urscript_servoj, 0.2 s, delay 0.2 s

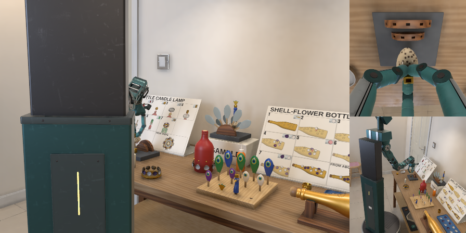R joints 12 27 79 19 -71 151, 586 -77 111, 0 0 -100, -96 -29 0, 8, tips 0 -7 152, 7 4 152, -18 11 153. Torso joints 693. Base. Camera -835 -166 424, 99 -7 -16, -6 -100 2
servoj([0.2163, 0.4754, 1.3870, 0.3342, -1.2455, 2.6274])
rq_move(242)
set_thumb([0.000, -0.007, 0.152])
set_index([0.007, 0.004, 0.152])
set_middle([-0.018, 0.011, 0.153])
set_torso([0.693])
set_base([0.000, 0.000, 0.0000])

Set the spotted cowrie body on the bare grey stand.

servoj([0.1848, 0.4662, 1.3985, 0.2612, -1.2334, 2.6590])
rq_move(255)
set_thumb([-0.001, -0.001, 0.148])
set_index([-0.003, 0.003, 0.147])
set_middle([-0.001, 0.005, 0.145])
